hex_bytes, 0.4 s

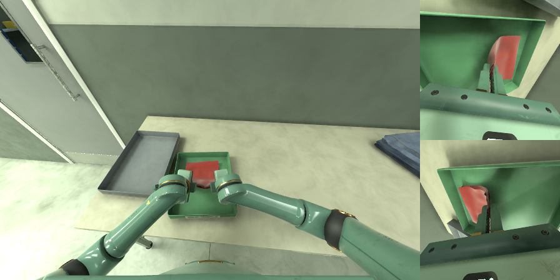R 38 561 288, -9 85 52, 15 53 -83, 4. L -88 561 286, 9 85 52, 15 -53 83, 4. Base. Head 0 46. Camera 1450, 0 72 70, 100 0 0

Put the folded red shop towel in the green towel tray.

7EE91283B800800800FB17E06ED85A800800800FB9800800800800800
